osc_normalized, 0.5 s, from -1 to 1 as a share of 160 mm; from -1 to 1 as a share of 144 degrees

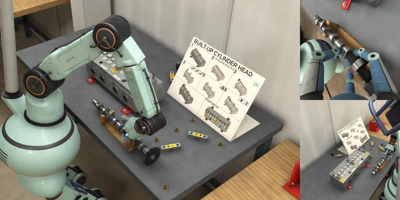R 189 -219 868, 0 70 -71, 0 -71 -70, 22, tips 0 -28 146, 13 8 146, -12 7 146. Base. Camera -476 -1208 1988, 49 61 -62, 79 -62 1

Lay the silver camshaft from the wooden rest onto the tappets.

[-0.003, 0.002, 0.076, 0.000, 0.000, 0.000, 0.72, 0.000, 0.007, 0.000, -0.013, 0.002, -0.011, 0.019, 0.009, -0.017, 0.000, 0.000, 0.000]
